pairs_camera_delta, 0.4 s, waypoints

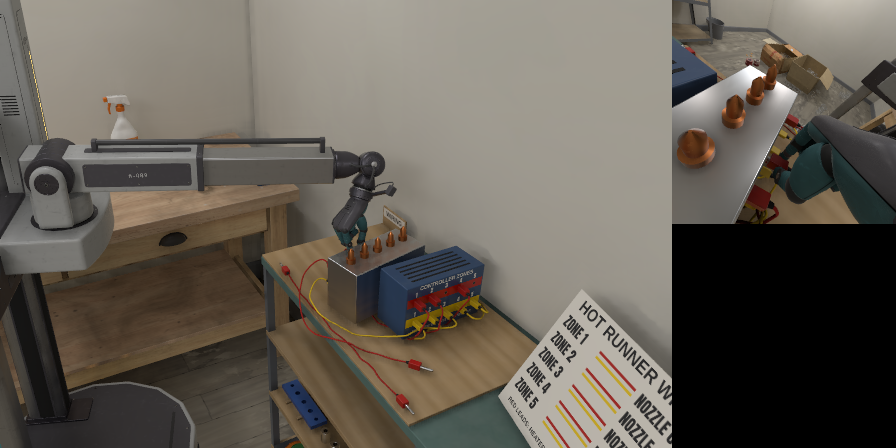R 54 69 1774, 20 89 41, -78 40 -48, 0, tips 15 40 120, 16 63 122, 7 32 70, -8 28 63, -17 30 56. Base. Camera 1884, 1 -88 -48

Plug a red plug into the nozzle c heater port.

position x=+4 y=+1 z=-3 rotation rx=+0.0 ry=-0.4 rz=-0.3 grip=+1 thumb thumb_x=+7 thumb_y=+35 thumb_z=-24 index index_x=+8 index_y=-41 index_z=-21 middle middle_x=+0 middle_y=+0 middle_z=+0 ring ring_x=+0 ring_y=+0 ring_z=-1 little little_x=+1 little_y=+0 little_z=+0 | base forward=+0 left=+0 turn_left=+0.0
